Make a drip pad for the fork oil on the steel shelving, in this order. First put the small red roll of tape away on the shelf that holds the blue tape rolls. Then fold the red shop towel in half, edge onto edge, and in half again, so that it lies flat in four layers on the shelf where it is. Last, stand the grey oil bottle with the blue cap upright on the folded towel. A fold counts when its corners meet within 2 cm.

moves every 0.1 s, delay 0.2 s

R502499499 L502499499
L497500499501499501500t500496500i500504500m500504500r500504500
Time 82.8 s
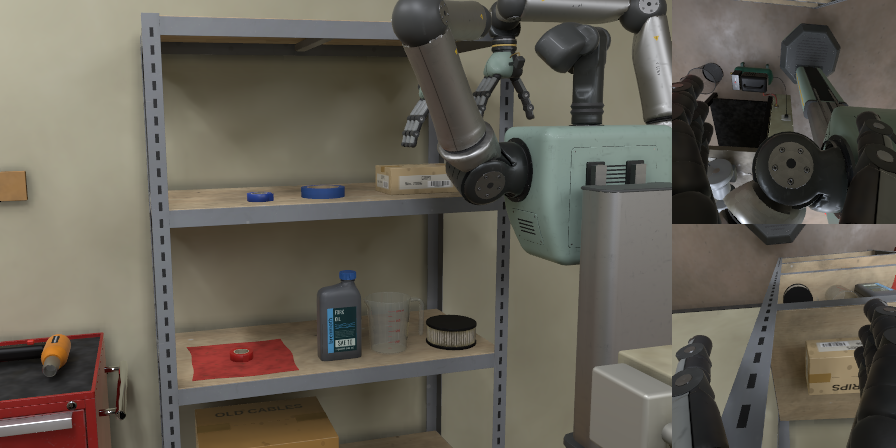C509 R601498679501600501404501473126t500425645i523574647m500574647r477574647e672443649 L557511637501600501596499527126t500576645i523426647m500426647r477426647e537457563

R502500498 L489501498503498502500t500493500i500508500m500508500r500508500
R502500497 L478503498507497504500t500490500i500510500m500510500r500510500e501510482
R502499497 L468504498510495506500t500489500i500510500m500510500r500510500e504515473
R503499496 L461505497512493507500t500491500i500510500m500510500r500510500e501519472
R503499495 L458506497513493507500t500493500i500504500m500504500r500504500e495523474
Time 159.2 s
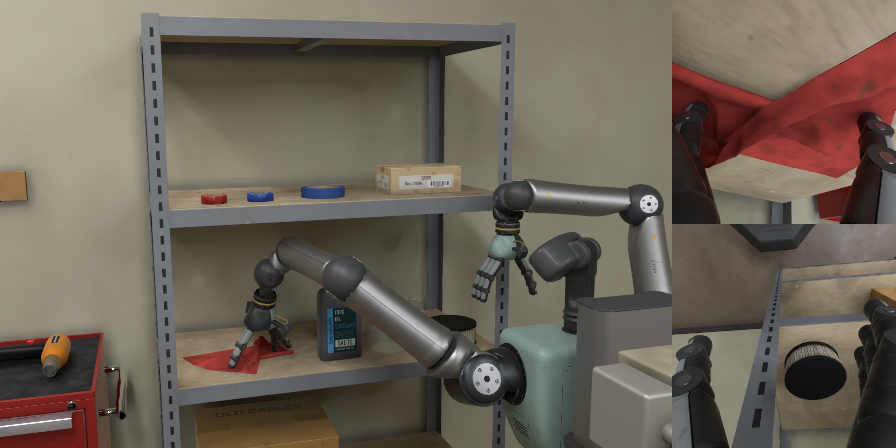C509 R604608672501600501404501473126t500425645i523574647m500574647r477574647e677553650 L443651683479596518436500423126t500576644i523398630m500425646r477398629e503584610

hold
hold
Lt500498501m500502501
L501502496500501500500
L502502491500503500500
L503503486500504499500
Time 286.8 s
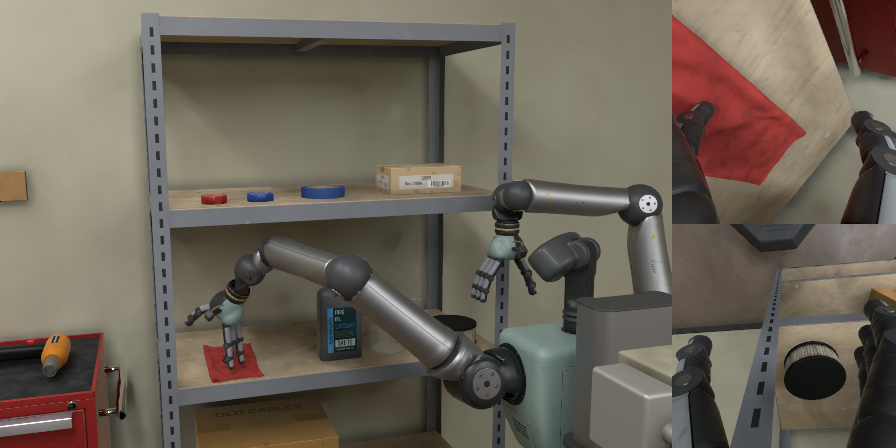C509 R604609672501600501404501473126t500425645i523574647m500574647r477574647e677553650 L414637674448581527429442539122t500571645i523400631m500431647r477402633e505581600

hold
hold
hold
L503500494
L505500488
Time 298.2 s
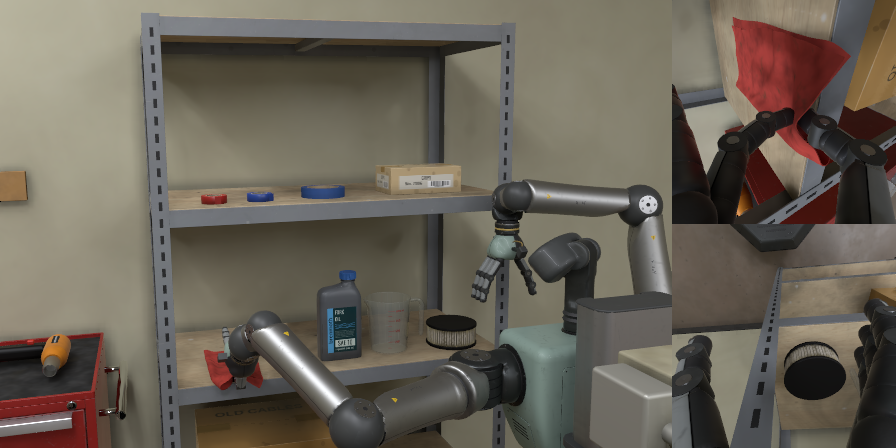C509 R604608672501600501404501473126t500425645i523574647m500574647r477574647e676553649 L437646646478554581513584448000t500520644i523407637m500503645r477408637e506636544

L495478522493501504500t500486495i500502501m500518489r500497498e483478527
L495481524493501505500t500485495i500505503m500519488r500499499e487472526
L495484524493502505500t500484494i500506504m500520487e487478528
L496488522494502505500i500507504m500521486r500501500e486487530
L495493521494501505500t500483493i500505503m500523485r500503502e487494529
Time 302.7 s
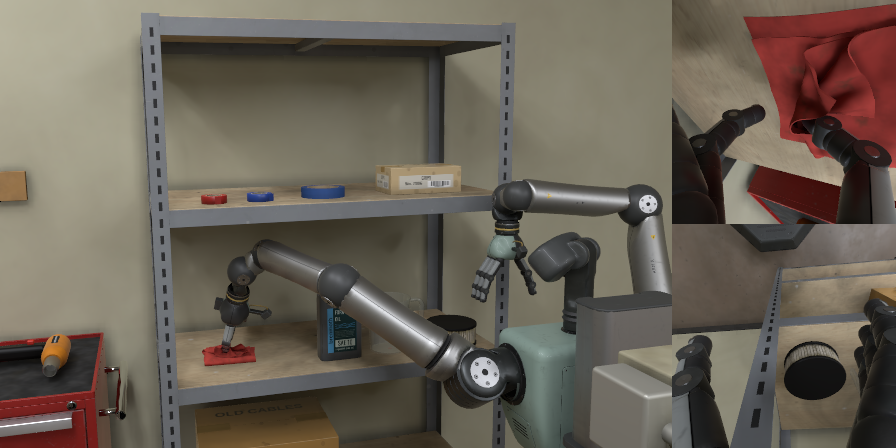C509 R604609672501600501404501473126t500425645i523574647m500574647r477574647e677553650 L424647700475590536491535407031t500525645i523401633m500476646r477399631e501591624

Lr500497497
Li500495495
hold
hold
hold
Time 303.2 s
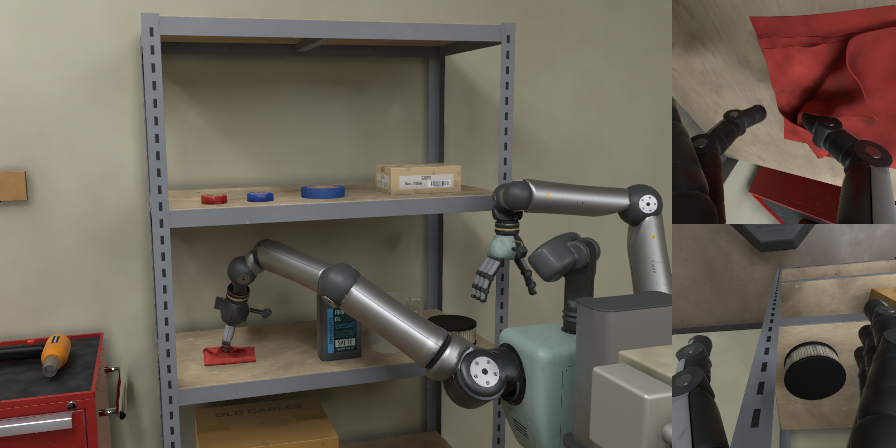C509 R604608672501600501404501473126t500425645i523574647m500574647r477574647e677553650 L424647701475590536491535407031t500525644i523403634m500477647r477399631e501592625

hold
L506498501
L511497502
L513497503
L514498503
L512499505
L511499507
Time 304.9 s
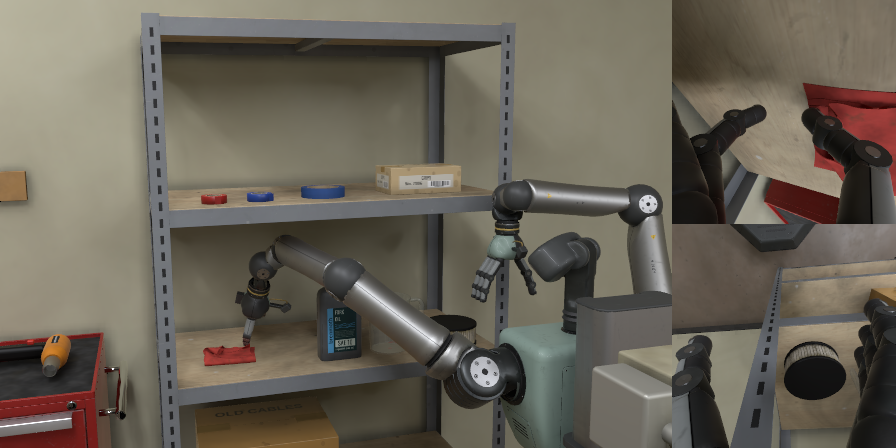C509 R604609672501600501404501473126t500425645i523574647m500574647r477574647e676553650 L436646713475590536491535407031t500525644i523402633m500477647r477399631e505589629

L501488500
L501495499
hold
hold
L498498492
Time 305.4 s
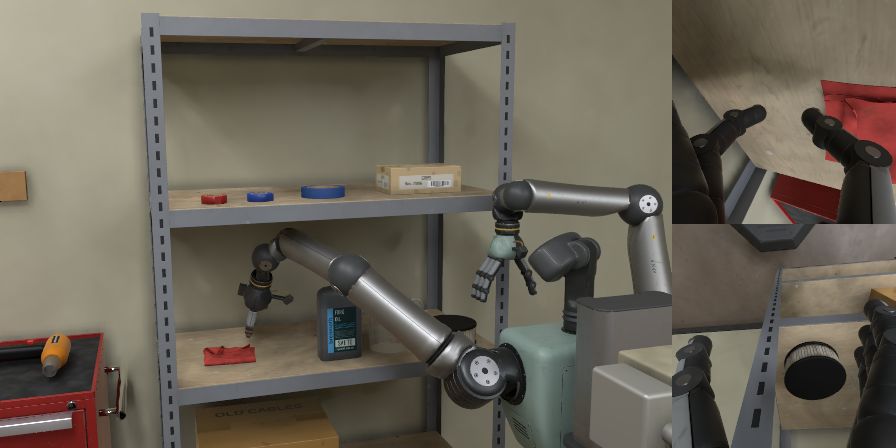C509 R604608672501600501404501473126t500425645i523574647m500574647r477574647e676553650 L437642715475590536491535407031t500525644i523402633m500477647r477399631e507588631

L493498483
L487499473
L483499467
L481500465
L481502466
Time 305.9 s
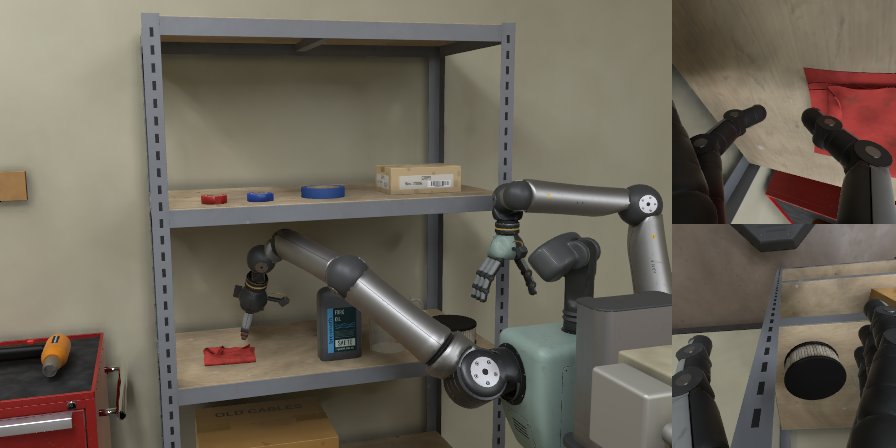C509 R604608672501600501404501473126t500425645i523574647m500574647r477574647e676553650 L433642707475590536491535407031t500525644i523402633m500477647r477399631e504588624

L483505474
L483509482
L485510494
L489507504
L491503508
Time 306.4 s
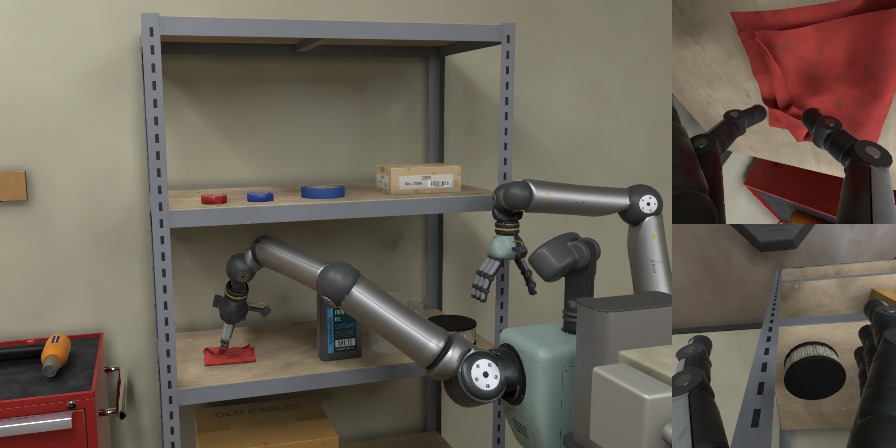C509 R604608671501600501404501473126t500425645i523574647m500574647r477574647e677553650 L423644693475590536491535407031t500525644i523402633m500477647r477399631e501590618

L493500508
L493499508
L493498508
L493498509500499500500
L493499509
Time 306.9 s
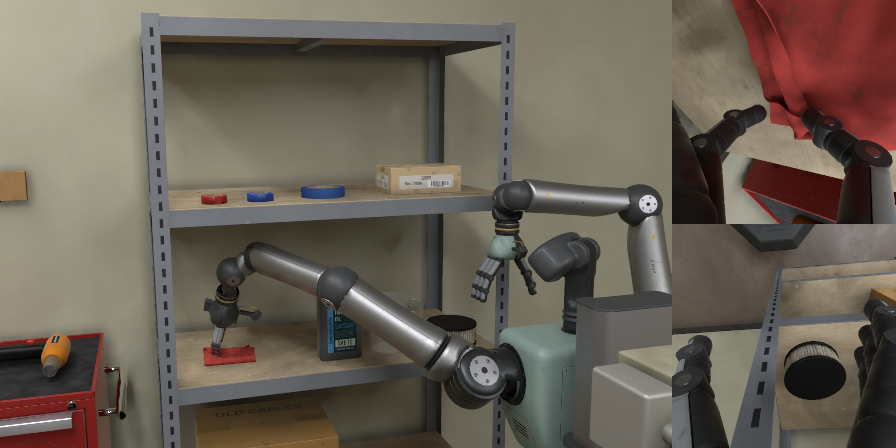C509 R604608672501600501404501473126t500425645i523574647m500574647r477574647e677553650 L416647698475590536491535407031t500525644i523402633m500477647r477399631e501595631

L492499509
L492498509
L492497509e499520517
L492496509e497520511
L493495508e496521508
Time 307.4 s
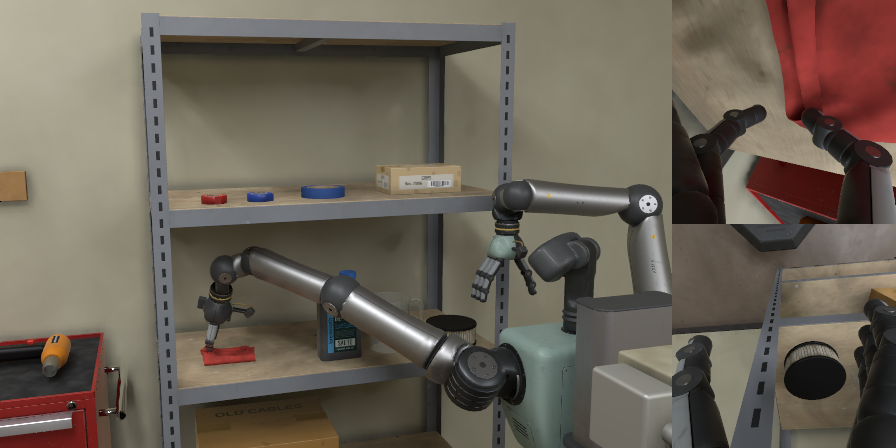C509 R604609672501600501404501473126t500425645i523574647m500574647r477574647e677552650 L412646703475590535491534406031t500525644i523402633m500477647r477399631e502605642

L495495506e495519504
L495495504e493514495
L499497502e493508492
Le496503495
hold
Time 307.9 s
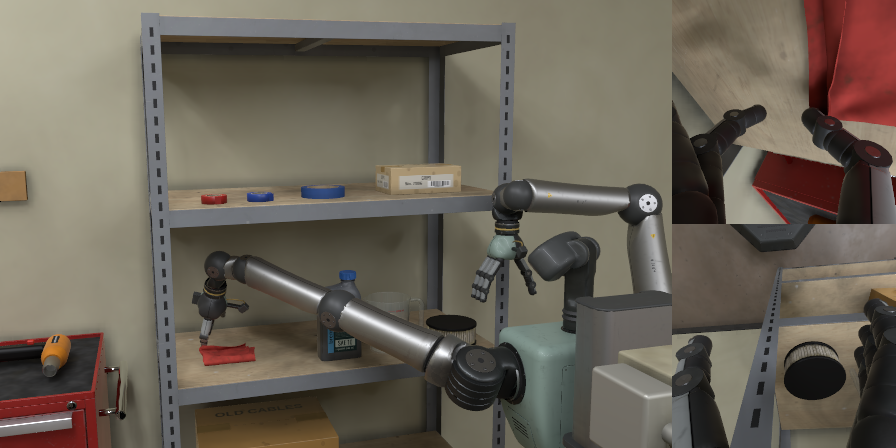C509 R604609672501600501404501473126t500425645i523574647m500574647r477574647e677552650 L408644708475590535491534406031t500525644i523402633m500477647r477399631e499612643

hold
hold
hold
hold
hold
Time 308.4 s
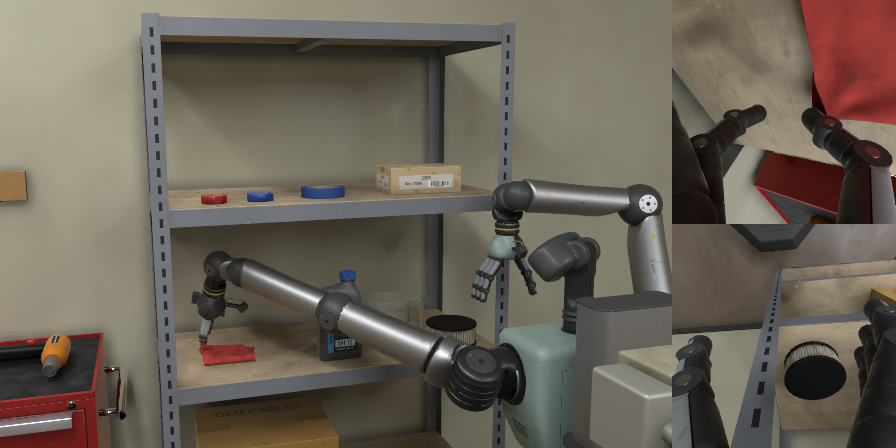C509 R604609672501600501404501473126t500425645i523574647m500574647r477574647e677552650 L408644708475590536491534407031t500525644i523402633m500477647r477399631e499612643

hold
L502497499501500501500
L502495498502499503500
L503494497503499504500
L504493496503499504500
L502494497502500504500
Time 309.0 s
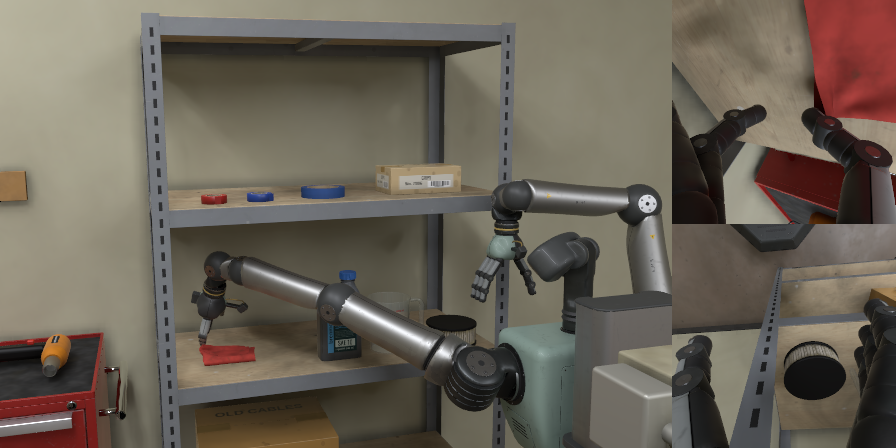C509 R604609672501600501404501473126t500425645i523574647m500574647r477574647e677552650 L408643708472588538491537408031t500525644i523402633m500477647r477399631e501602638

L501495498503500504500
L500495498503499504500
L501494498502499503500
L502496498501500502500
L502498499
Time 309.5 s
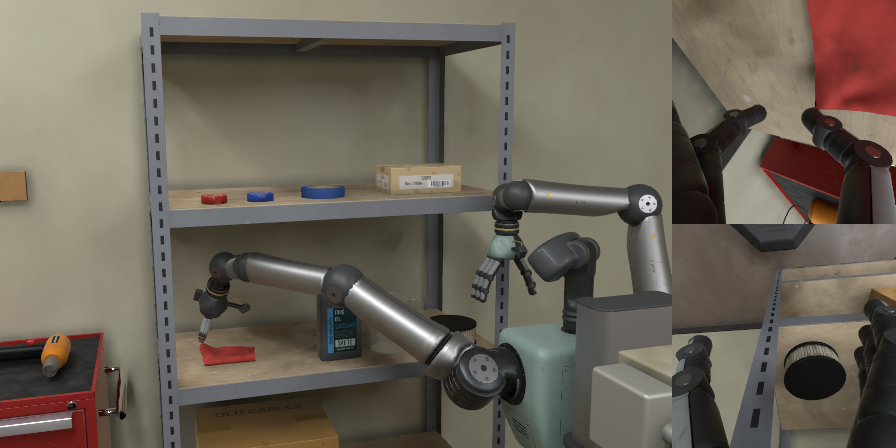C509 R604609672501600501404501473126t500425645i523574647m500574647r477574647e677552650 L407640707466584542489540409031t500525644i523402633m500477647r477399631e504593634

hold
hold
hold
hold
L503498499
hold
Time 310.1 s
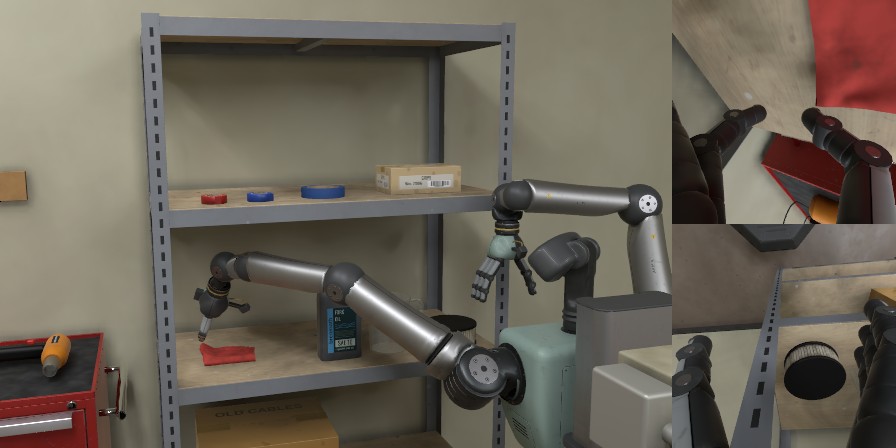C509 R604609672501600501404501473126t500425645i523574647m500574647r477574647e677552650 L407640707465584542488541409031t500525644i523402633m500477647r477399631e504593633

hold
hold
L496499494501500501500
L491501488501500503500
L490506486501499503500
L493509488
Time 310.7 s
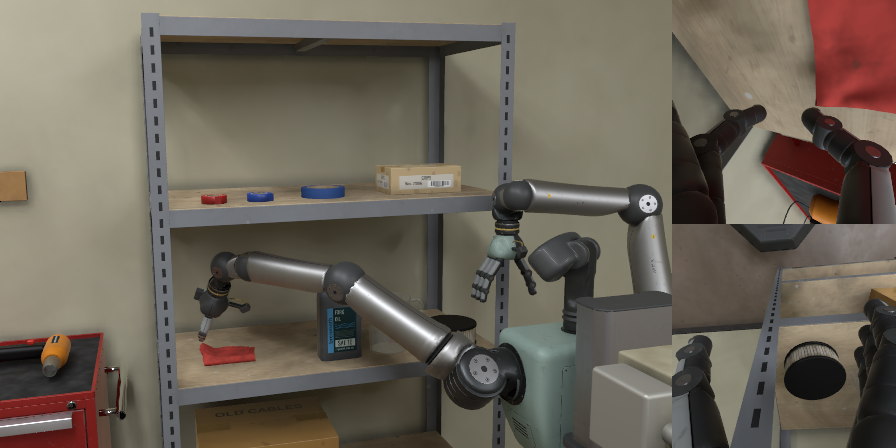C509 R604609672501600501404501473126t500425645i523574647m500574647r477574647e677552650 L406640706464583543488541410031t500525644i523402633m500477647r477399631e503592632

L500510492500500501500
L506509497
L509504500
L510500501
L510498501
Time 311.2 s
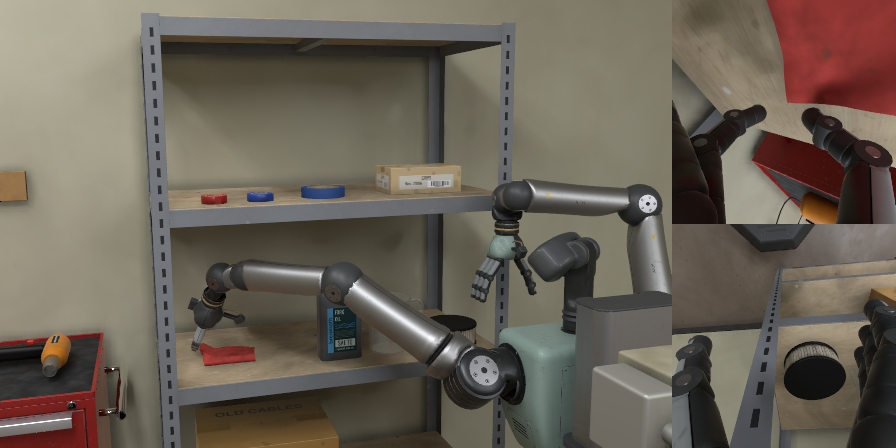C509 R604609672501600501404501473126t500425645i523574647m500574647r477574647e677552650 L404646702462582543488541410031t500525644i523402633m500477647r477399631e503590628

L510498501
L509499501
L509499501
L506498501
L503498500
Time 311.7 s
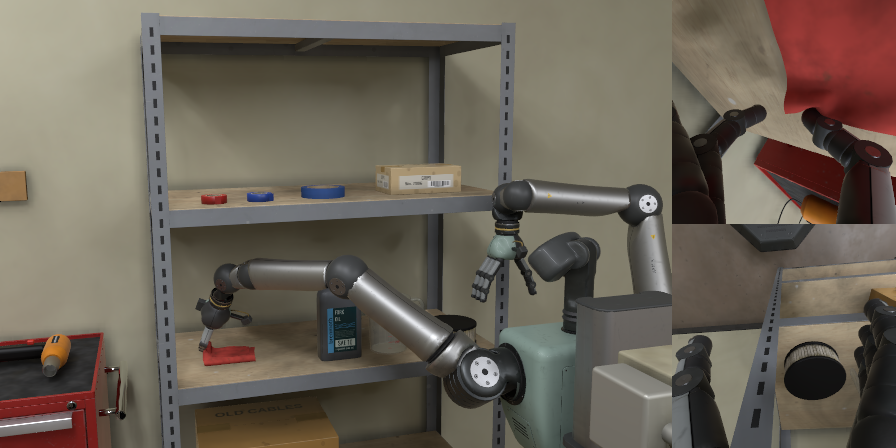C509 R604609672501600501404501473126t500425645i523574647m500574647r477574647e677552650 L408646703462582543488541410031t500525644i523402633m500477647r477399631e506586627

hold
hold
hold
L495493497t500499500m500502500r500498498
L489489494500501501500t500496500m500505500
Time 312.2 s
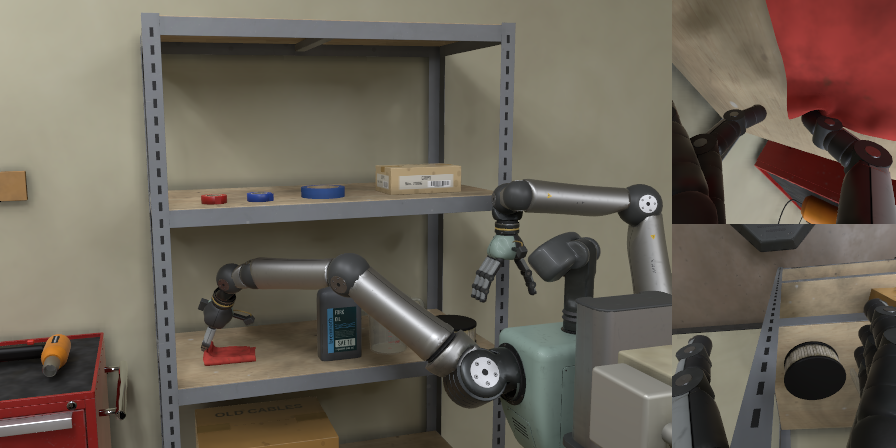C509 R604609672501600501404501473126t500425645i523574647m500574647r477574647e677552650 L409646703462582543488541410031t500525644i523402633m500477647r477399631e506586627

L491491494499505502500
L495494495499510504500t500496500m500505500
L499495496499513505500t500496500m500505500
L502495496498513505500t500496500
L503496496498513505500t500496500
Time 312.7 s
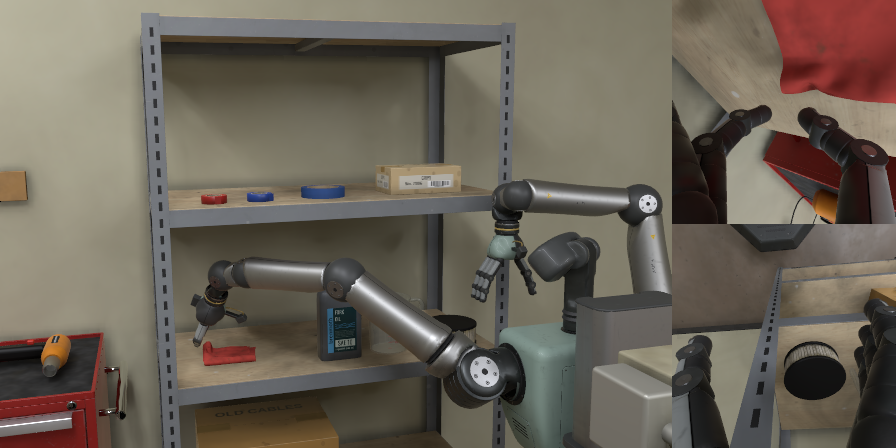C509 R604609672501600501404501473126t500425645i523574647m500574647r477574647e677552650 L405643701463581545476539411021t500521644i523402633m500482647r477400632e504589627

L503498497498513505500t500499500m500504499
L503498497498513505500t500492498i500498498m500514495r500500499
L503497497498514505500t500499500i500495496m500500501r500497497
L503497497498514505500t500496499i500496496m500505498r500498498
L502497497498514505500t500502501m500493502r500496496
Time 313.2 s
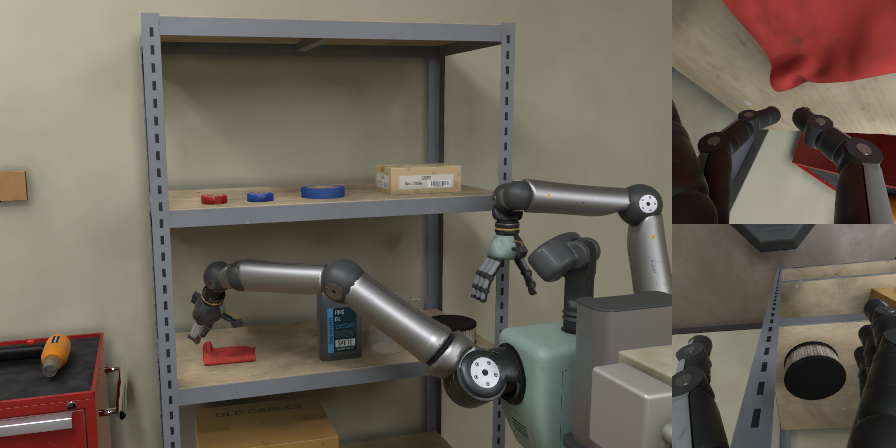C509 R604609672501600501404501473126t500425645i523574647m500574647r477574647e677552650 L406642700468580551451532419006t500515644i523403634m500492644r477402633e503589623

L502498498498513505500i500496496
L503500498498513505500i500498498
L503500499498514505500t500501501
L502500499498514505500
L502501499498514505500i500495495r500496496
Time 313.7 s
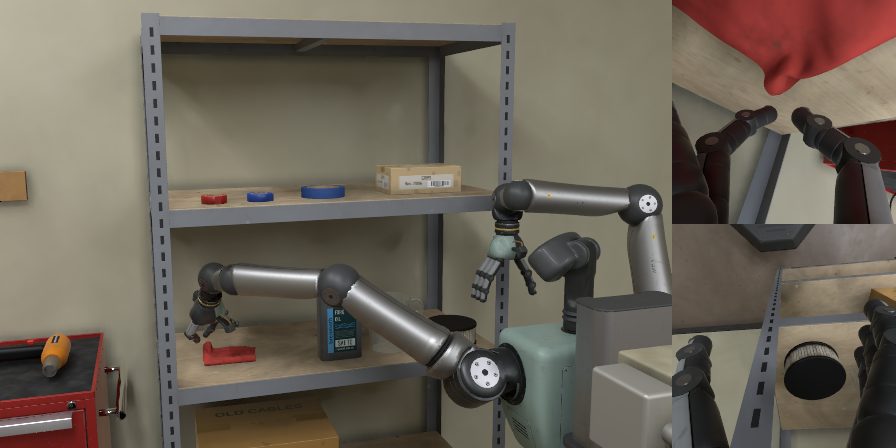C509 R604609672501600501404501473126t500425645i523574647m500574647r477574647e677553650 L407642699475580555427521435013t500516645i523403634m500486646r477402633e500592621

L502501499498513505500e492515504
L502499499498513505500
L503500498498514505500
L503500499498514505500r500496496
L503500499498513505500
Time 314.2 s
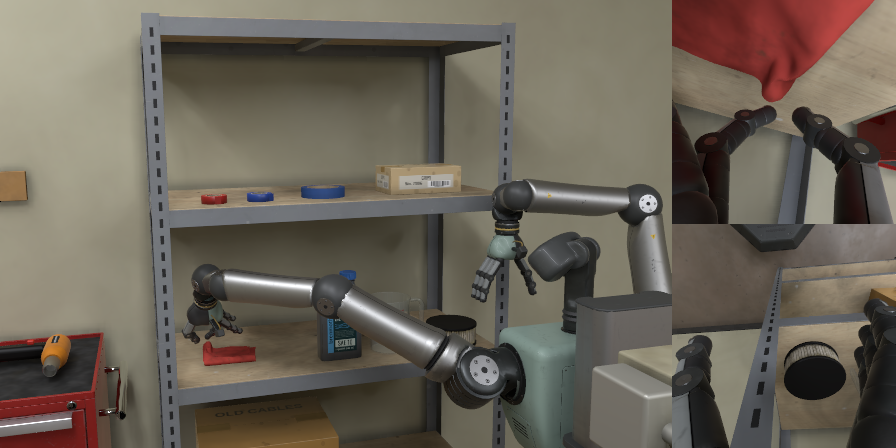C509 R604609672501600501404501473126t500425645i523574647m500574647r477574647e677552650 L407643699482580557411511456013t500516645i523402633m500486646r477403634e496599622

L503500499499510504500
L503499499499507503500
L502499499r500496497
L502499499500501500500
hold
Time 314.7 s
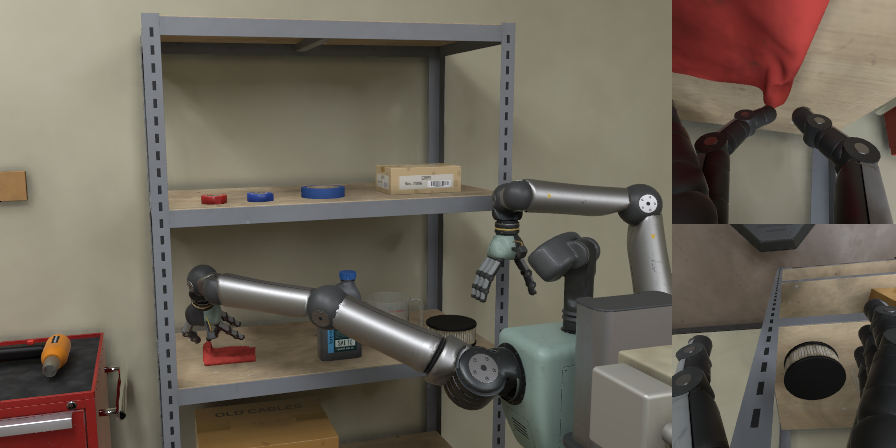C509 R604609672501600501404501473126t500425645i523574647m500574647r477574647e677552650 L408643699486581557404504471013t500516645i523402633m500486646r477403634e494603623

Lr500496496
hold
L506500501498500500500r500496497
L509502502497500500500r500498498
L510503503498500499500r500497497
L510504501498500499500
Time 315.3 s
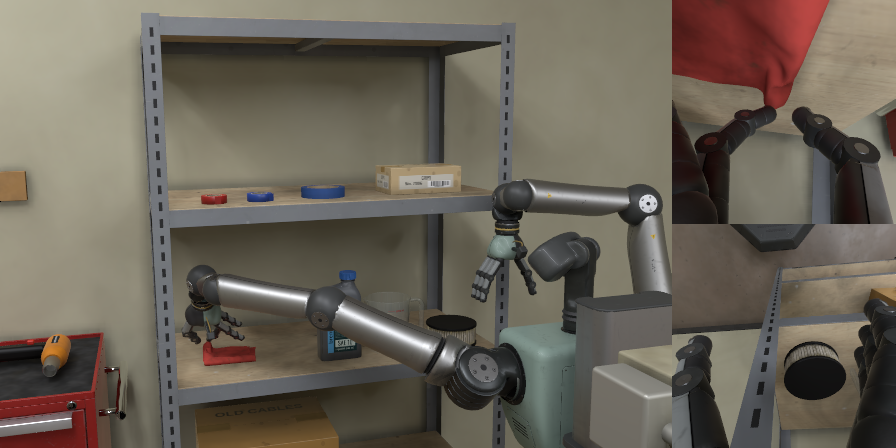C509 R604608672501600501404501473126t500425645i523574647m500574647r477574647e677552650 L408644699486582556404504471013t500516645i523402633m500486646r477400632e494604624

L509505501
L508505500
L507504500499500500500
L507504500
hold
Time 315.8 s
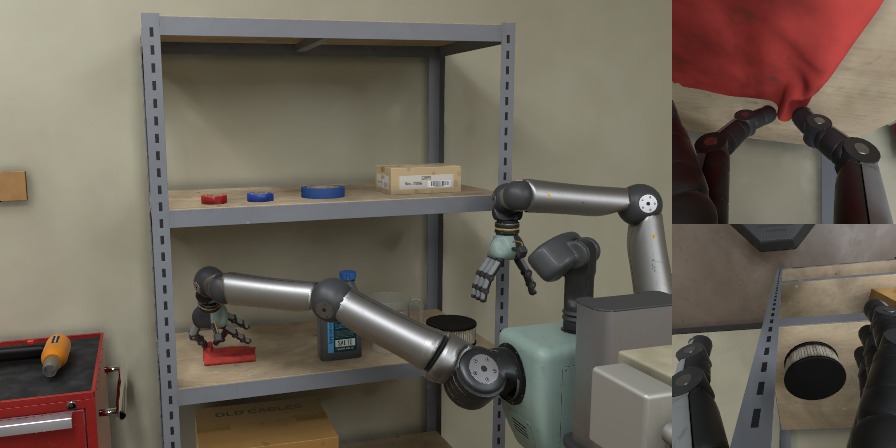C509 R604609672501600501404501473126t500425645i523574647m500574647r477574647e677552650 L412647700487583554404504471013t500516645i523402633m500486646r477397629e497598624

hold
hold
hold
L500494499
L498490500501500500500
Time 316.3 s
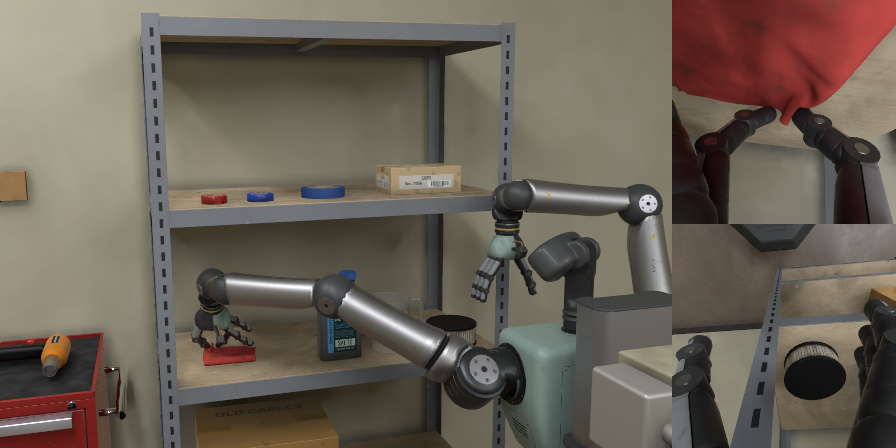C509 R604608672501600501404501473126t500425645i523574647m500574647r477574647e677552650 L413648701487584553404504471013t500516645i523402633m500486646r477397629e497598624

L495492499502500501500
L491496496503500501500
L490495495504500501500
L491493494504500501500
L496488495504500502500e496507497
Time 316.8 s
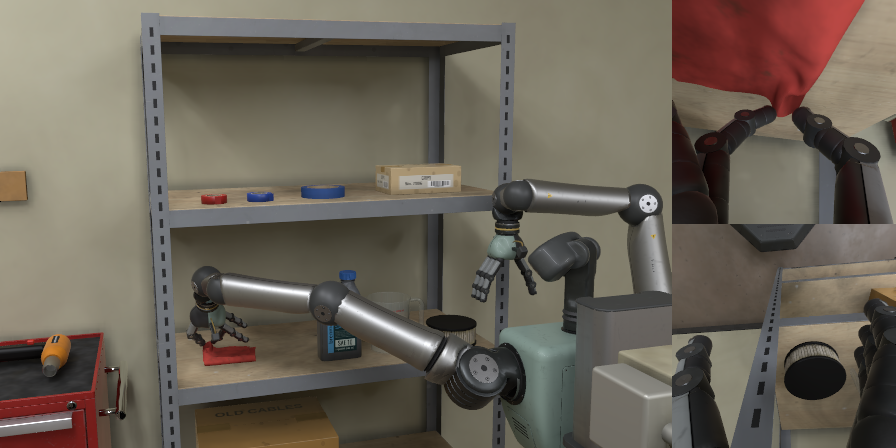C509 R604609672501600501404501473126t500425645i523574647m500574647r477574647e677552650 L409645700487581556404504471013t500516645i523402633m500486646r477397629e495603623

L501486495503500502500
L503489497502500501500
L503495498
hold
hold
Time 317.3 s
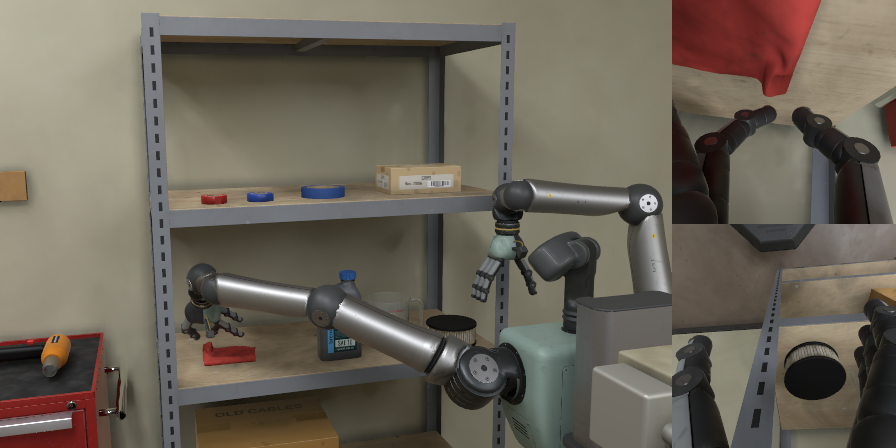C509 R604608672501600501404501473126t500425645i523574647m500574647r477574647e677552650 L408640698485579560404504471013t500516645i523402633m500486646r477397629e494603622

hold
hold
Lt500516500
Lt500523503
Lt500524502
Lt500524500
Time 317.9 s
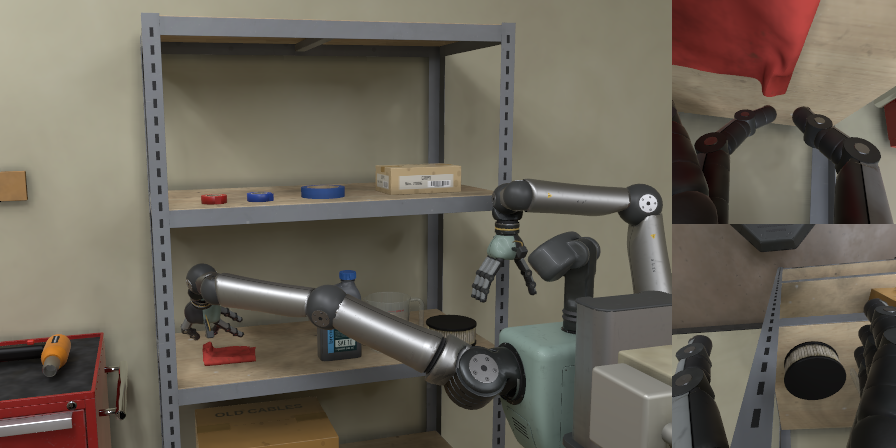C509 R604609672501600501404501473126t500425645i523574647m500574647r477574647e677552650 L408641698485579560404504471019t500523646i523402633m500486646r477397629e494603621

Lt500524498
Lt500524497
Lt500518497
Lt500514498
Lt500510498
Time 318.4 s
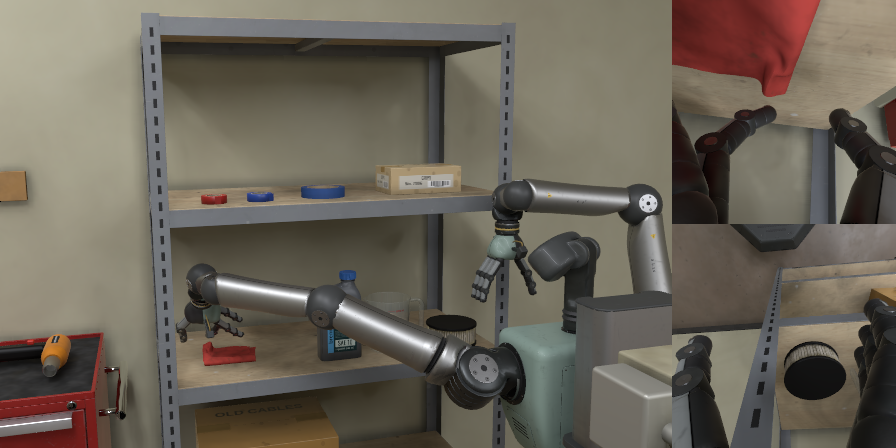C509 R604608672501600501404501473126t500425645i523574647m500574647r477574647e677552650 L408641698485579560404504471051t500554646i523402633m500486646r477397629e494603622

Lt500508499
Lt500507499
Lt500507499
L504498499t500507498
L510498498499500500500t500507498
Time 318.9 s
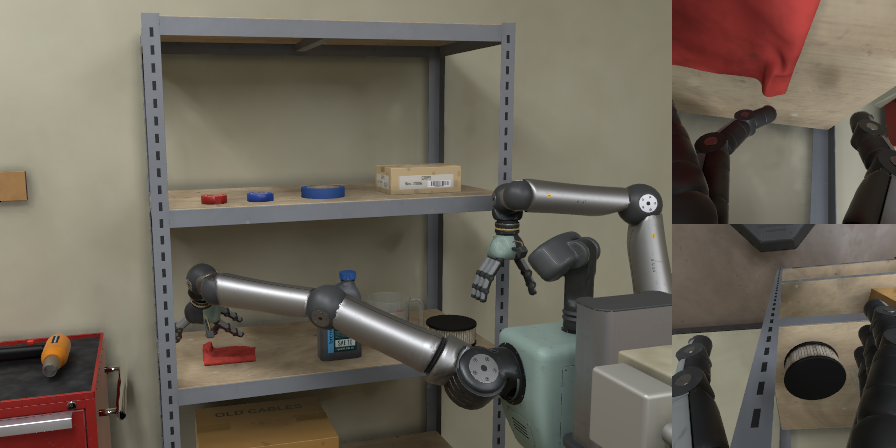C509 R604609672501600501404501473126t500425645i523574647m500574647r477574647e677552650 L408641698485579560404504471068t500571644i523402633m500486646r477397629e494603622

L519498496497500500500t500507498
L531498493496501501500t500506498
L539497490495501501500t500506498
L537496489495500501500t500506497
L529497491496500500500t500506497
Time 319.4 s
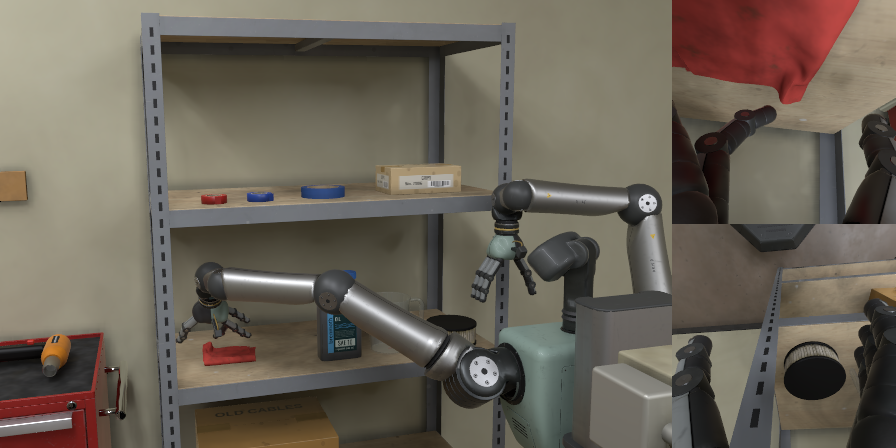C509 R604609672501600501404501473126t500425645i523574647m500574647r477574647e677552650 L417641696485581557404502472078t500581641i523402633m500486646r477397629e505585621

L524499493496500500500t500506497e517479485
L527501493495501500500e514480468
L536501491494502500500t500504498e512482465
L538503489493501500500t500504497e511487473
L532510488492500499500t500504497e507493486
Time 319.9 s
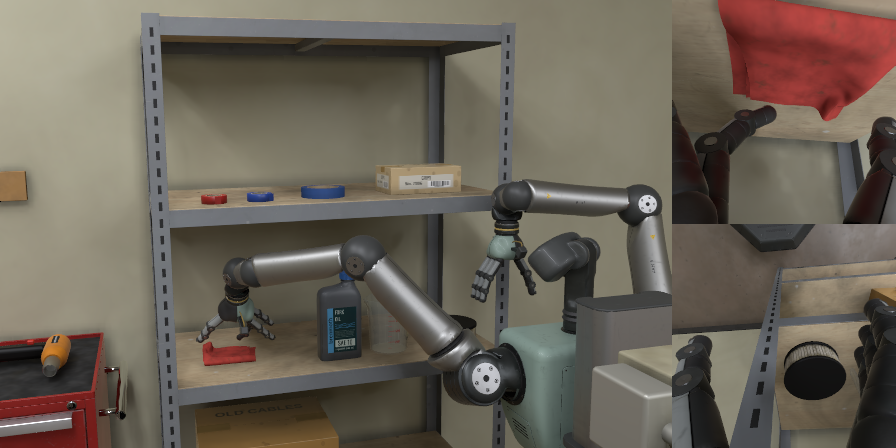C509 R604609672501600501404501473126t500425645i523574647m500574647r477574647e676553650 L430640692484585551404499472085t500589637i523402633m500486646r477397629e514573614

L521516489492500498500t500504498e501499496
L509517494494500498500t500502499e495504501
L504514497496500499500t500502499e494505503
L502506498e496503503
L502499499499500500500e498502502
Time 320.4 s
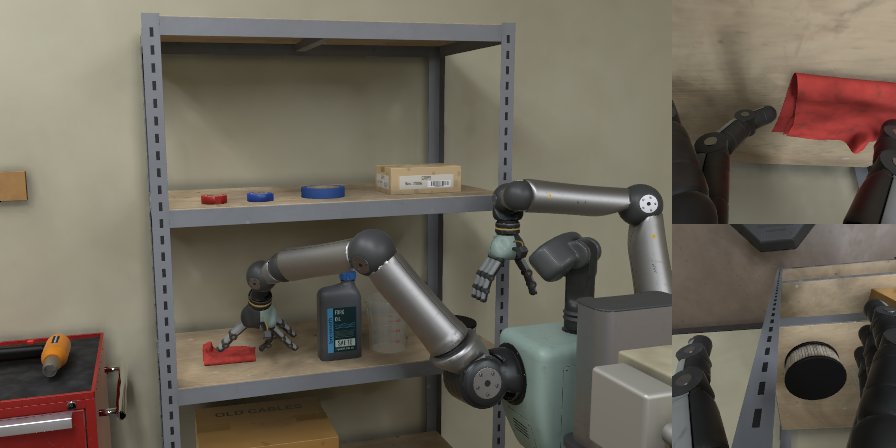C509 R604609672501600501404501473126t500425645i523574647m500574647r477574647e676552650 L444648687486591540404497473090t500594634i523402633m500486646r477397629e516570605

L502497499t500501499e499501502
hold
L501499499499500500500
L500499499497500500500
L500499500496500500500
